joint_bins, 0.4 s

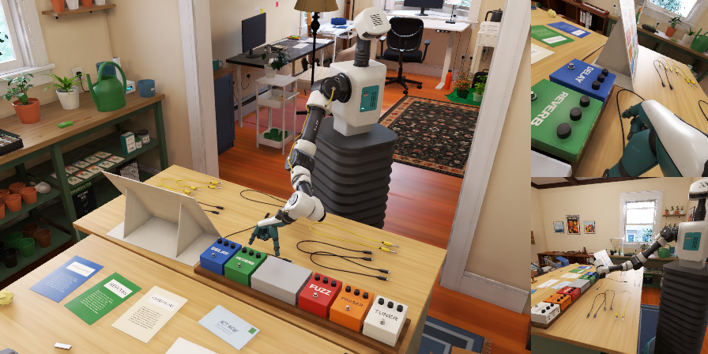R joints 24 35 61 -6 -103 135, 367 -637 53, 15 -26 -95, -86 -50 0, 71, tips 15 -12 123, 15 105 124, 6 43 74, -10 40 66, -22 40 59. Torso joints 430. Base. Camera 1550 -1187 1051, -79 37 -48, 43 90 0

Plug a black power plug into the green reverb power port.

114 129 150 129 130 107 102 128 141 120 128 113 118 128 128 128 128 128 128 128 128 128 128 128 128 128
